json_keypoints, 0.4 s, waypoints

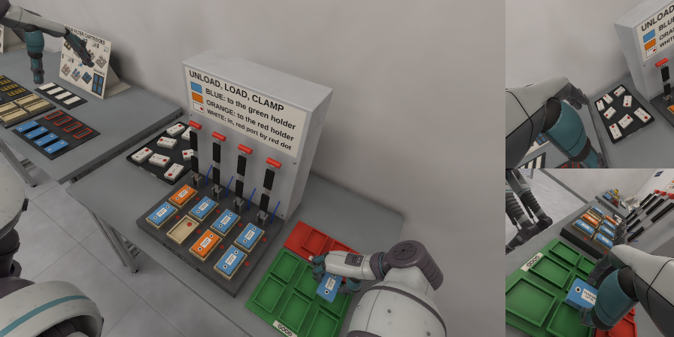R 617 -619 51, 0 2 -100, 1 100 2, 45, tips 21 25 153, 29 90 154, 6 91 154. L 556 271 441, 0 0 -100, -100 0 0, 119, tips 21 14 152, 30 -130 154, 6 -130 154. Base. Camera 224 -557 795, 62 35 -70, 54 -84 6
{"right": {"points": [617.0, -621.0, 171.2, 616.9, -651.4, 50.6, 617.6, -586.6, 51.7], "thumb": [21.0, 25.5, 152.9], "index": [29.3, 90.5, 154.1], "middle": [5.6, 90.9, 154.2]}, "left": {"points": [555.7, 270.8, 561.3, 486.3, 270.8, 441.2, 625.3, 270.8, 441.4], "thumb": [21.4, 13.5, 151.9], "index": [29.9, -129.6, 153.6], "middle": [5.8, -130.1, 154.5]}, "base": [0.0, 0.0, 0.000]}

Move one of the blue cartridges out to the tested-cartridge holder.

{"right": {"points": [624.6, -652.5, 143.2, 624.1, -677.6, 23.1, 624.8, -627.2, 23.2], "thumb": [21.8, 42.6, 149.9], "index": [29.1, 79.7, 152.1], "middle": [5.9, 84.6, 152.1]}, "left": {"points": [555.7, 270.7, 560.2, 486.2, 270.7, 440.2, 625.2, 270.7, 440.2]}, "base": [-0.4, 0.6, 0.001]}
